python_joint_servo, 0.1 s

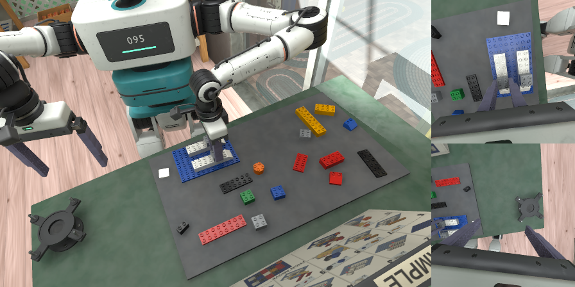R joints 121 29 -103 81 -64 97 -129, 494 -155 237, 0 0 -100, 0 -100 0, 128. L joints 100 46 -101 119 94 -83 -4, 385 174 55, 0 0 -100, -97 -23 0, 31. Torso joints 347. Base. Camera 896 177 718, -64 0 -77, 13 99 -10
right.servo_j([2.105, 0.506, -1.791, 1.421, -1.120, 1.688, -2.250])
right.gripper.move(0.128)
left.servo_j([1.748, 0.805, -1.770, 2.081, 1.644, -1.450, -0.075])
left.gripper.move(0.031)
torso.move(0.347)
base.move(0.000, 0.000, 0.000)

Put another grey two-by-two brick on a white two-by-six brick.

right.servo_j([2.107, 0.506, -1.791, 1.421, -1.118, 1.690, -2.250])
left.servo_j([1.749, 0.803, -1.767, 2.084, 1.645, -1.452, -0.069])
left.gripper.move(0.046)
